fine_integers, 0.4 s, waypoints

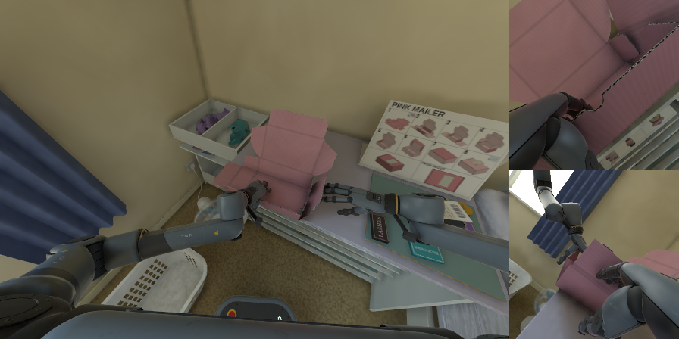R 441 -276 823, 17 42 -89, 35 82 46, 78, tips 20 30 126, 31 120 117, 6 129 119, -20 129 110. L 495 1 763, 19 -10 -98, -85 48 -22, 96, tips 17 13 122, 29 -107 123, 6 -109 124, -18 -107 121. Base. Head 3 48. Camera 126 3 1362, 67 4 -74, 5 -100 0
44107,-27627,82296,6009,29092,7064,7826,1971,2994,12606,3059,12006,11669,560,12933,11928,-2024,12933,11043,49456,120,76322,-15276,25977,-2789,9600,1684,1293,12184,2915,-10672,12282,560,-10888,12376,-1801,-10719,12085,0,0,0,524,8387

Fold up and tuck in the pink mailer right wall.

44256,-27567,82216,6016,29119,7033,9600,1697,-1235,12244,2918,10745,12314,560,10670,12458,-1777,10686,12083,48869,739,74287,-15702,26365,-1815,8922,1692,1306,12194,2889,-10738,12302,560,-7339,12393,-1849,-10659,12059,-4,0,-3,554,8383
